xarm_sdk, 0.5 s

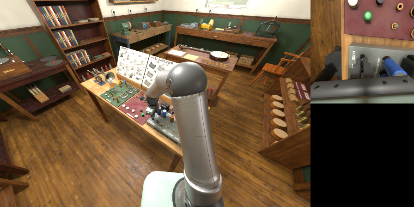R 480 212 96, 0 1 -100, 93 -37 0, 6. Head 5 46. Camera 13 156 718, 70 6 -72, 8 -100 0
arm.set_servo_cartesian([480.2, 211.9, 96.0, -179.9, -0.3, 68.1])
arm.set_gripper_position(46)
head.move(4.5, 45.8)

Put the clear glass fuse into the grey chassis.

arm.set_servo_cartesian([480.4, 211.0, 93.0, -179.7, -0.2, 68.1])
arm.set_gripper_position(160)
head.move(4.4, 45.8)
